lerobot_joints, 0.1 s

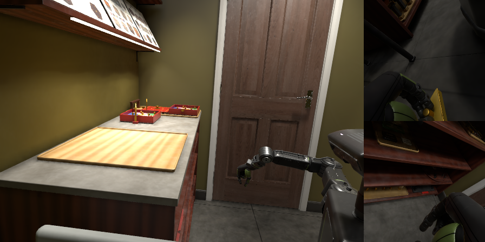R joints 105 92 -98 112 65 -72 49, 426 -495 609, 0 -1 -100, 89 -45 0, 7, tips 15 31 124, 15 63 126, 6 43 74, -10 41 66, -21 39 60. L joints 7 54 -97 60 73 34 -8, 153 392 77, 0 0 -100, -88 48 0, 5, tips 15 -37 124, 24 -59 125, 6 -55 124, -10 -43 56, -22 -42 51. Torso joints 9. Base. Camera 222 694 1196, 44 -87 -22, -89 -45 4
{"right_j1.pos": 105.4, "right_j2.pos": 92.4, "right_j3.pos": -97.9, "right_j4.pos": 111.5, "right_j5.pos": 64.6, "right_j6.pos": -72.0, "right_j7.pos": 48.8, "right_grip.pos": 7, "right_thumb_x.pos": 14.8, "right_thumb_y.pos": 31.2, "right_thumb_z.pos": 124.0, "right_index_x.pos": 15.4, "right_index_y.pos": 62.9, "right_index_z.pos": 125.7, "right_middle_x.pos": 6.4, "right_middle_y.pos": 43.2, "right_middle_z.pos": 74.3, "right_ring_x.pos": -10.0, "right_ring_y.pos": 40.7, "right_ring_z.pos": 66.0, "right_little_x.pos": -21.0, "right_little_y.pos": 39.2, "right_little_z.pos": 59.8, "left_j1.pos": 7.2, "left_j2.pos": 53.8, "left_j3.pos": -97.5, "left_j4.pos": 59.6, "left_j5.pos": 72.6, "left_j6.pos": 33.9, "left_j7.pos": -8.4, "left_grip.pos": 5, "left_thumb_x.pos": 14.8, "left_thumb_y.pos": -37.5, "left_thumb_z.pos": 124.1, "left_index_x.pos": 23.6, "left_index_y.pos": -58.7, "left_index_z.pos": 125.4, "left_middle_x.pos": 5.5, "left_middle_y.pos": -55.3, "left_middle_z.pos": 124.3, "left_ring_x.pos": -10.3, "left_ring_y.pos": -43.1, "left_ring_z.pos": 56.1, "left_little_x.pos": -22.0, "left_little_y.pos": -42.0, "left_little_z.pos": 50.9, "t1.pos": 9.5, "forward.pos": 0.0, "left.pos": 0.0, "turn_left.pos": 0.0}

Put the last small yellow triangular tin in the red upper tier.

{"right_j1.pos": 105.4, "right_j2.pos": 92.4, "right_j3.pos": -97.9, "right_j4.pos": 111.5, "right_j5.pos": 64.6, "right_j6.pos": -72.0, "right_j7.pos": 48.8, "right_grip.pos": 7, "right_thumb_x.pos": 15.5, "right_thumb_y.pos": 31.5, "right_thumb_z.pos": 123.8, "right_index_x.pos": 14.9, "right_index_y.pos": 62.3, "right_index_z.pos": 125.7, "right_middle_x.pos": 6.3, "right_middle_y.pos": 43.2, "right_middle_z.pos": 74.5, "right_ring_x.pos": -10.0, "right_ring_y.pos": 40.6, "right_ring_z.pos": 66.0, "right_little_x.pos": -21.6, "right_little_y.pos": 39.0, "right_little_z.pos": 59.2, "left_j1.pos": 7.0, "left_j2.pos": 54.6, "left_j3.pos": -96.9, "left_j4.pos": 61.3, "left_j5.pos": 73.3, "left_j6.pos": 33.4, "left_j7.pos": -9.8, "left_grip.pos": 0, "left_thumb_x.pos": 15.9, "left_thumb_y.pos": -47.1, "left_thumb_z.pos": 121.1, "left_index_x.pos": 22.1, "left_index_y.pos": -50.9, "left_index_z.pos": 122.6, "left_middle_x.pos": 5.5, "left_middle_y.pos": -53.2, "left_middle_z.pos": 124.1, "left_ring_x.pos": -10.4, "left_ring_y.pos": -43.3, "left_ring_z.pos": 55.9, "left_little_x.pos": -21.4, "left_little_y.pos": -41.3, "left_little_z.pos": 51.1, "t1.pos": 9.5, "forward.pos": 0.0, "left.pos": 0.0, "turn_left.pos": 0.0}
